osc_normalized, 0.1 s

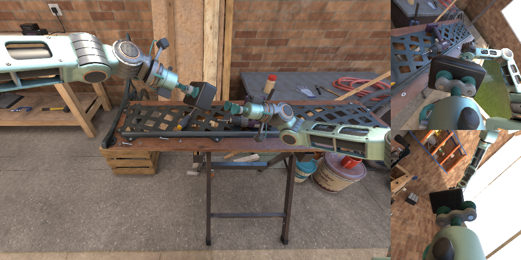R 542 -108 1031, -15 95 29, -88 -27 40, 40. L 561 7 1074, 13 -83 -54, -82 -39 42, 0. Camera 132 3 1337, 71 -1 -70, -1 -100 0

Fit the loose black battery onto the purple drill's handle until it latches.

[0.006, 0.060, 0.007, 0.077, 0.080, 0.021, -1.00, -0.035, 0.024, 0.025, -0.049, 0.026, 0.014, 1.00]
